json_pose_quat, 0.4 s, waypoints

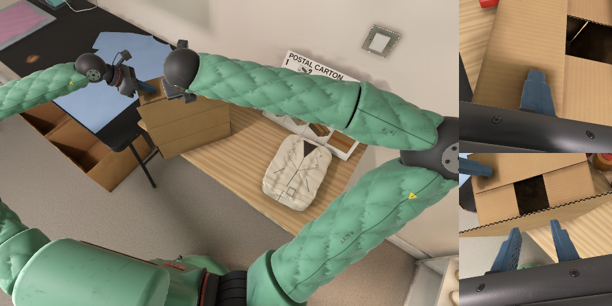R 609 -41 1170, 48 22 -85, 42 -91 1, 40. L 737 138 1040, 30 -64 -70, -91 -42 0, 0. Camera 118 -226 1703, 48 6 -87, 9 -100 -2
{"right": {"position": [0.609, -0.041, 1.170], "rotation": [0.057, -0.939, -0.206, -0.269], "gripper": 0.040}, "left": {"position": [0.737, 0.138, 1.040], "rotation": [0.205, 0.777, -0.498, 0.325], "gripper": 0.000}}

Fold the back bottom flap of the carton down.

{"right": {"position": [0.613, -0.038, 1.126], "rotation": [0.058, -0.939, -0.207, -0.269]}, "left": {"position": [0.739, 0.138, 1.036], "rotation": [0.206, 0.779, -0.497, 0.323]}}
